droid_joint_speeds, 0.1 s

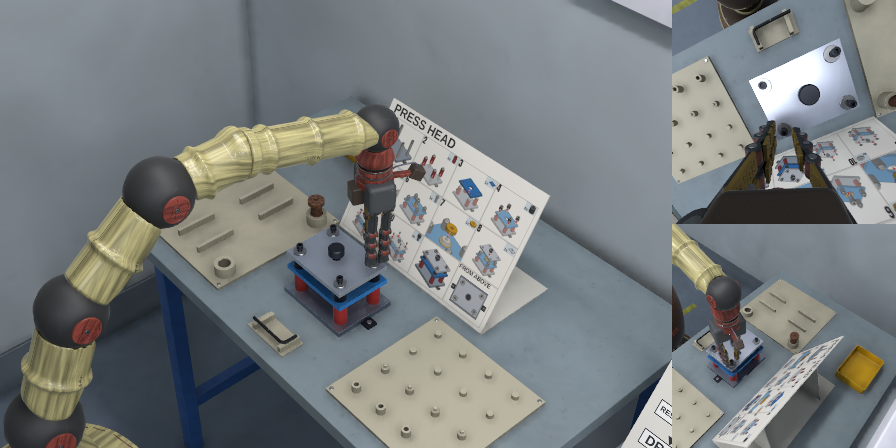R joints 16 23 16 65 0 77 -163, 679 -184 142, 0 0 -100, 55 84 0, 25. Torso joints 49. Base. Camera -514 -1050 1470, 59 47 -65, 62 -79 -1

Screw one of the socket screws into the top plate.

[0.00, 0.00, 0.03, 0.03, 0.00, -0.06, 0.00, 0.81, 0.000, 0.000, 0.000, 0.00]
